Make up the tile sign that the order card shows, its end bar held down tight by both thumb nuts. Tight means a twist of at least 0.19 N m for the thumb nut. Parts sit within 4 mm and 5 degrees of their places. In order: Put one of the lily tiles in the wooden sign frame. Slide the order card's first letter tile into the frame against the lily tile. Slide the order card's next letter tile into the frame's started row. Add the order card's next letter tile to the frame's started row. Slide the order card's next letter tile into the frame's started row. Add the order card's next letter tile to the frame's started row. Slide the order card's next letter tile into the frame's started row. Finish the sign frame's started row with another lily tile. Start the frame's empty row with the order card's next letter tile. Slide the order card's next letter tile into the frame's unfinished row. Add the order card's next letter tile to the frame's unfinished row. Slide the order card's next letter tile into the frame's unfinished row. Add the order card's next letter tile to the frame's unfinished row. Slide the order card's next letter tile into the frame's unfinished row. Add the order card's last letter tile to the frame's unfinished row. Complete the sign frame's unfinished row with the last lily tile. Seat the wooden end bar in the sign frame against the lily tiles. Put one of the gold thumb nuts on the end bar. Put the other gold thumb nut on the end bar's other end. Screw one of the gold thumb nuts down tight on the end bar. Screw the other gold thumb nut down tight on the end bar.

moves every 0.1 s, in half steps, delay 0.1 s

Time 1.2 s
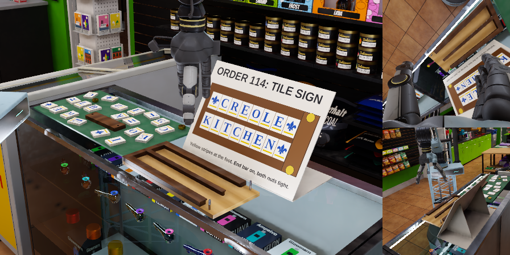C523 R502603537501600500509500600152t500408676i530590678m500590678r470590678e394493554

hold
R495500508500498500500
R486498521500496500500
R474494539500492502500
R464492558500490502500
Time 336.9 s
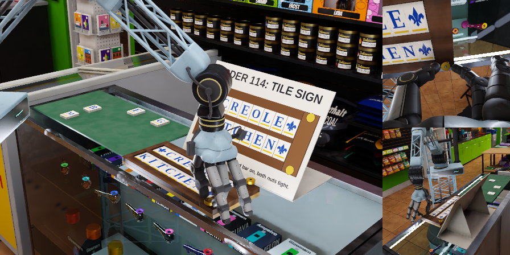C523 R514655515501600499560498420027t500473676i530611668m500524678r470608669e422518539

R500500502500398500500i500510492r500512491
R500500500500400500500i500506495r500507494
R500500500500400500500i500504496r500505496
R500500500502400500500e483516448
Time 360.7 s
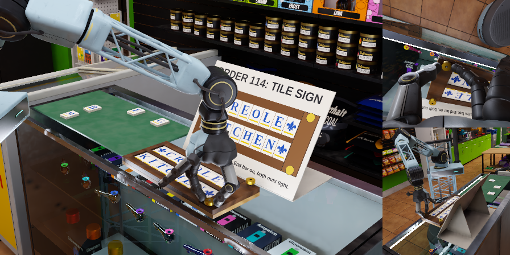C523 R514656515499600501416498555021t500479676i530622660m500523678r470622660e411538497

Rt500503498i500501499m500491497r500501499
Rt500506497i500496503m500486496r500496503
Rt500507497i500492506m500488496r500492506
Rt500504498i500492506m500493498r500492506
Rt500502499m500496499
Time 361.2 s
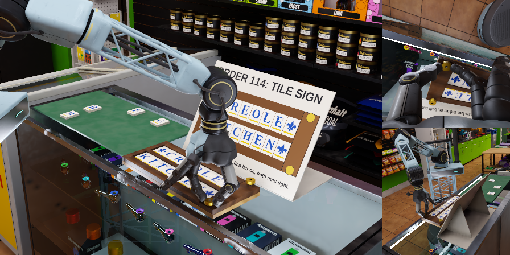C523 R514656515499600501416498555018t500479675i530612667m500520677r470612667e411538497

Ri500502498r500502498
hold
Rt500503499i500506496m500495498r500506496
Rt500506498i500506496m500490497r500506496
R500502500t500508498i500503498m500487496r500503498
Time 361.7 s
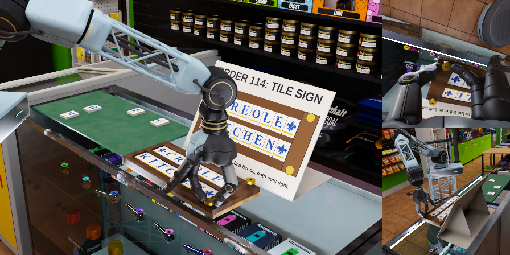C523 R514656515499600501416498555019t500478675i530608671m500521678r470607671e411538497

R500502500500508500500i500499500r500499500
R500502500500518500500i500497502m500487495r500497502
R500502500500526500500t500510496i500497502m500484494r500497502
R500502500500528500500t500512495i500495503m500480492r500495503e502498502
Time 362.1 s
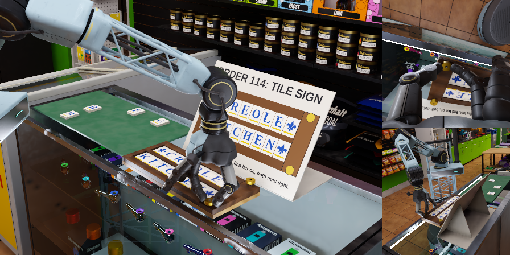C523 R514656515499600501420498559018t500479675i530609669m500520678r470609669e411538497

R500504500500530500500t500514495i500496502m500477491r500497502
R500504498500530500500t500516494m500475489r500498501
R498504500500530500500t500518493i500497502m500472488r500498501
R498504498500528502500i500495503m500473488
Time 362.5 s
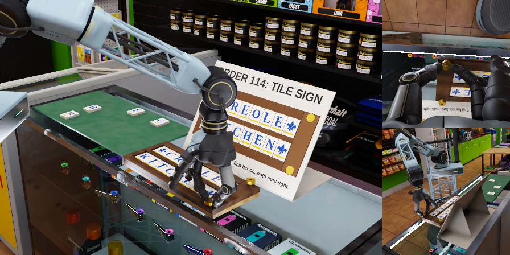C523 R514655515499600502433498574016t500480675i530605672m500519677r470606672e411536498

R496504498500528502500t500514494i500496502m500481492r500498501
R496508496500530502500t500510496i500501499m500489497
R496508496500530500500t500506498m500495499r500501499
R496510498500530500500t500501500i500505497m500500501r500504497
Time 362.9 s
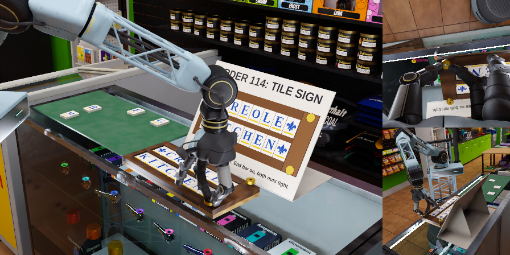C523 R514655516499600502448498586010t500482674i530601674m500515675r470603673e412535501

R496510498500522500500i500507495m500499500r500507495
Ri500509494r500508495
Ri500508495r500507495
Ri500506496r500505496
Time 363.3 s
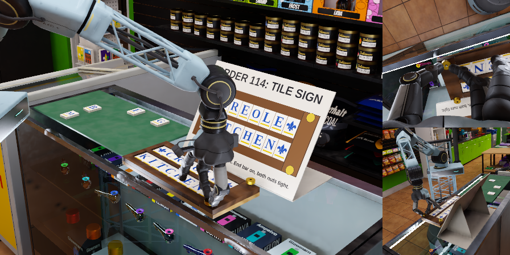C523 R514655515500600502462498592011t500482674i530610668m500516676r470610668e412533502

R498510500r500504497
R500500500500500500500
hold
R500502500i500501499m500497500
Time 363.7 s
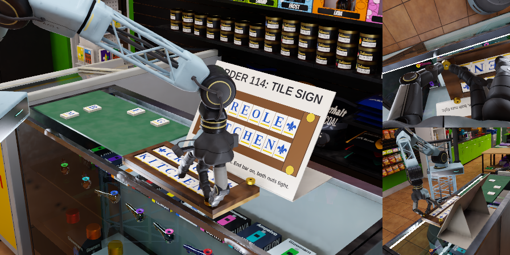C523 R514655515500600502462498592011t500482674i530614665m500516676r470615665e412533502

Rt500501500
R500500500
Rt500502500m500497500
hold
Rm500496499
Rt500502500
Rt500501500i500502499m500499500r500502499
Rt500495501i500506496m500504501r500506496
Rt500491501i500508493m500509501r500508493
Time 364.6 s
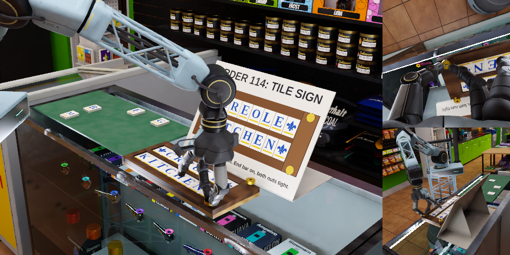C523 R514654515500600502462498592010t500482675i530617663m500515677r470617663e412533502

Rt500490501i500507494m500510502r500506494
Rm500509501
Rt500497500m500504500r500503497
Rm500501500r500503497
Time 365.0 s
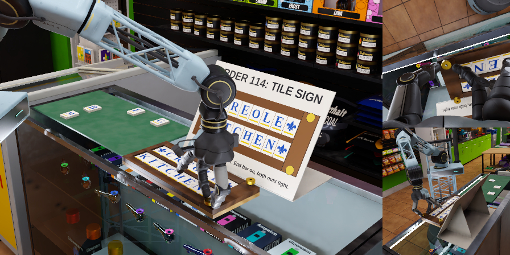C523 R514655515500600502462498592029t500473676i530625657m500525678r470619662e412533502

R500500500500498500500r500503497
R500500500500474502500r500503497
R498500500500442502500r500507494
R498502500500420500500
R498506500500418500500
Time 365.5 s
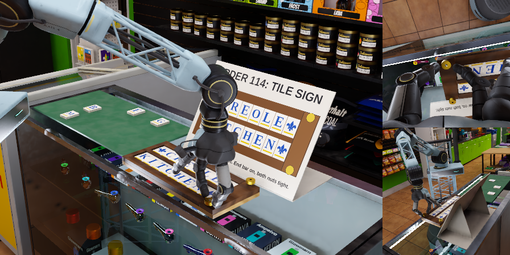C523 R514654515498600502445498584029t500473676i530625657m500526678r470618663e412534501

R500506500500442500500r500503497
R500506500500474500500t500501500m500499500
Rt500505500m500495500
hold
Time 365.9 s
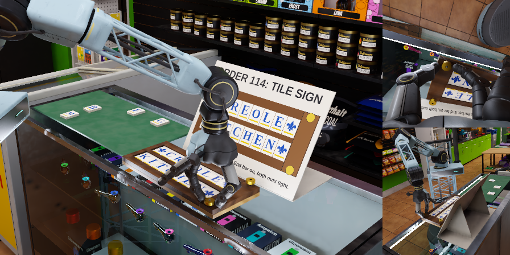C523 R514656515498600501416498554029t500473676i530625657m500525678r470623659e411538497

Rt500505500m500495500
Rt500505500m500495500
Rt500502500m500499500
Rt500503499i500498502m500495498r500502498
Rt500506498i500493506m500490496r500499501
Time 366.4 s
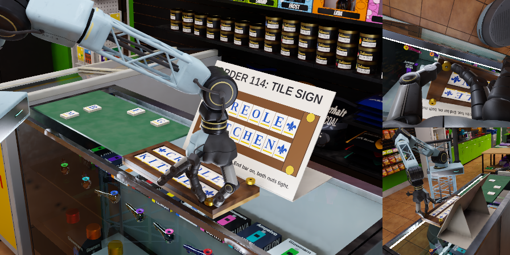C523 R514655515498600501416498555020t500478676i530625657m500521679r470622660e411538497

Rt500508496i500493506m500485494r500495504
Rt500508497i500492506m500486495r500492506
Rt500508497i500492506m500486495r500492506
Ri500492506r500492506
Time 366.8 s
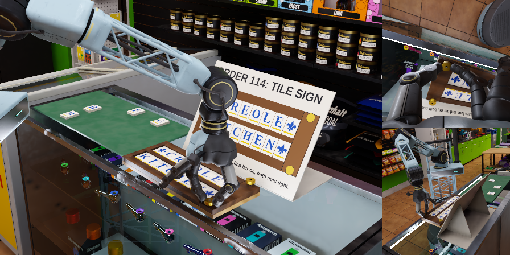C523 R514656515498600501416498555018t500479675i530618663m500520678r470616664e411538497

Ri500492505r500492505
Ri500492505
Rt500512496i500492505m500481493r500498501
R500502502t500518492i500492505m500471487r500496502
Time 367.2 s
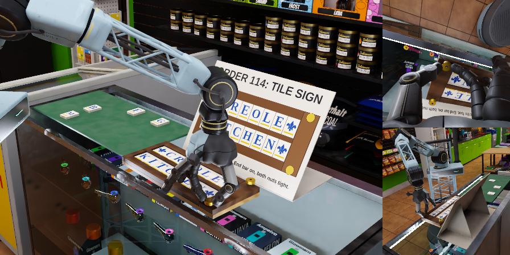C523 R514656515498600501416498555018t500479675i530608669m500520678r470606671e411538497

R500502502500504500500t500519492i500492504m500470486r500495503
R500502502500514500500
R500504502500524500500i500496502r500495502e500498502
R500504502500528500500i500496502
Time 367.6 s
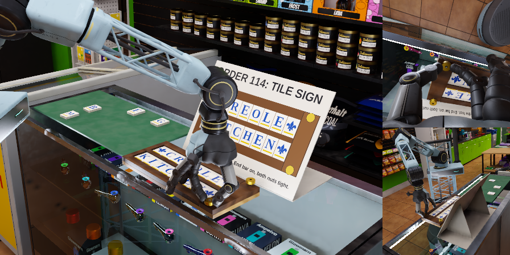C523 R514656515498600501418498558016t500480675i530598675m500519677r470602673e411537498

R500504500500530500500
R500504500500530500500r500496502
R500504500500530500500t500517493m500474489
R498508498500530500500t500511496i500502499m500485495r500499500
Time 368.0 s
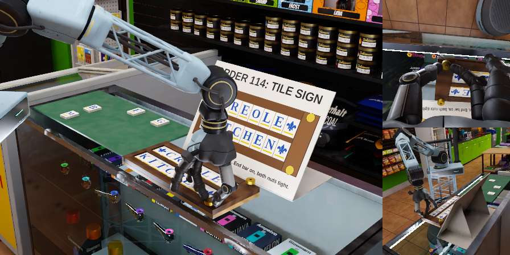C523 R514655516499600501431498572010t500481675i530595676m500515675r470598675e411536499

R498510496500530500500t500505499i500505498m500485494r500503498
R498510498500530502500t500505498i500505497m500484493r500505498
R498512496500530502500
R496512496500530502500t500507497m500482492r500502499
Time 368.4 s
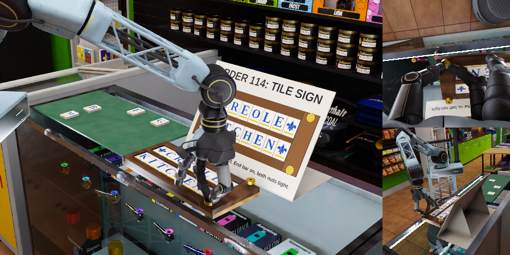C523 R514654516500600502447498585003t500487673i530599675m500513676r470599674e412534501

R496512496500526500500
Rt500509496m500481491r500499500
Ri500499501m500480491r500498501
Rt500510496i500498502m500479490r500497501
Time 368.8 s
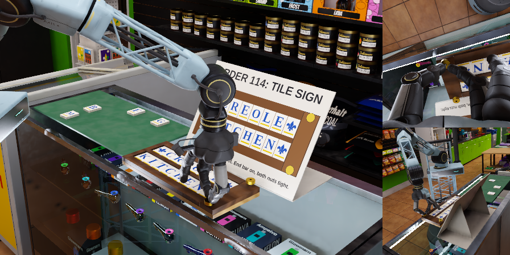C523 R514654516500600502461498592002t500487672i530600673m500513675r470600674e412532503

Rt500511496i500497502m500478490r500497502
R500500500500500500500
Ri500497501r500498501
hold
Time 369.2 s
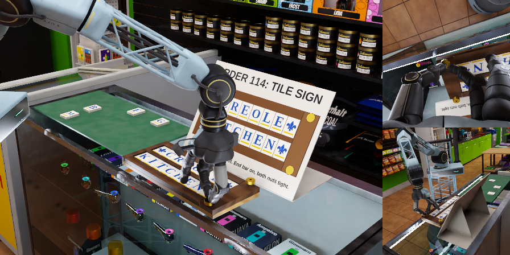C523 R514654516500600502461498592002t500487673i530598675m500512675r470597675e412532503

R500502498
R500500500
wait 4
R498508498500496500500t500509495i500501499m500481490r500501499
R496512496500494502500t500501499i500512494m500492496r500512494
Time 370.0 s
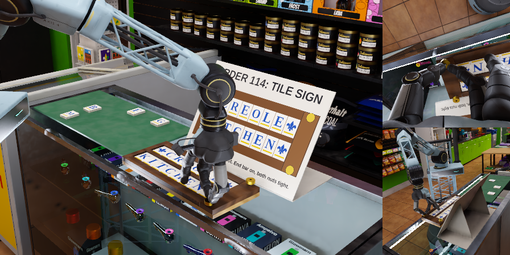C523 R514654516500600502461499592002t500487673i530595676m500512676r470596676e412532503

Rt500490502i500520488m500507501r500517491
Rt500485503i500522486m500514503r500522486
Rt500483503i500518487m500516503r500517488
R498508496t500481504m500511502r500513490
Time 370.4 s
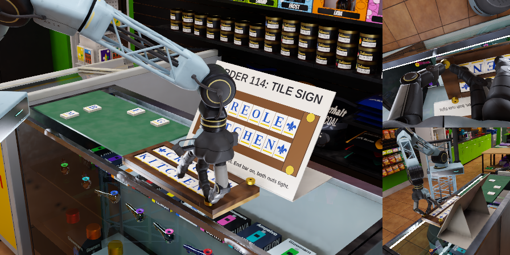C523 R514654516500600502458498591012t500485672i530616664m500520677r470615665e412532503

Rt500480505i500506495m500504500
Rt500491502
Rt500501500m500499500
hold
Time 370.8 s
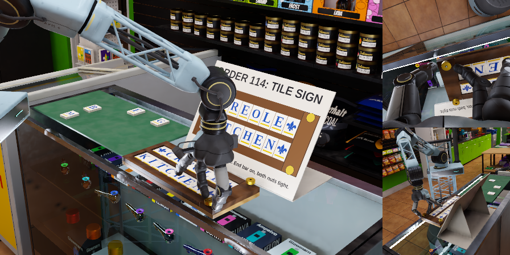C523 R514655515499600502458498591037t500467677i530624657m500527678r470625657e412533503

R500500500502506500500t500503499m500499500
R500498500504542500500
R500498500506582503500t500503499i500499501m500495499r500499501
R500498500504602502500t500503500i500501500m500499500r500500499
